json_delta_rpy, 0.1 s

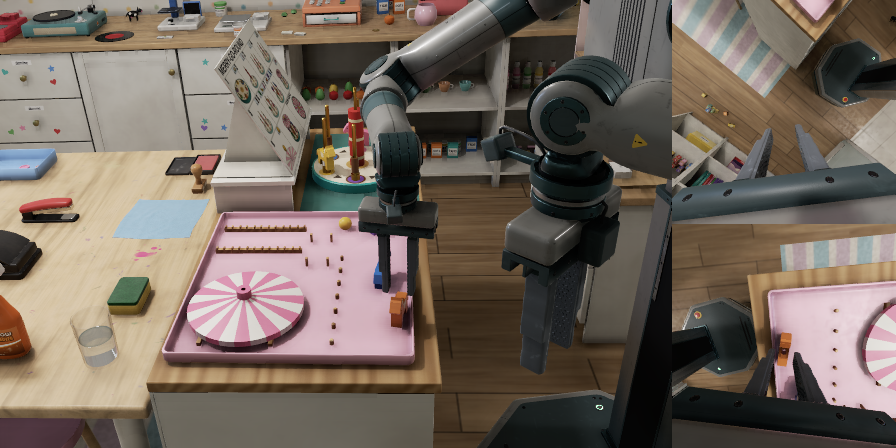R 461 -8 840, 0 0 -100, 92 -39 0, 34. L 397 474 1094, 0 0 -100, -78 -63 0, 42. Base. Camera 647 1000 1570, -7 -86 -50, -99 11 -5

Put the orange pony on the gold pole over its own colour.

{"right": {"position": {"x": 0.0, "y": 0.1, "z": -9.3}}}
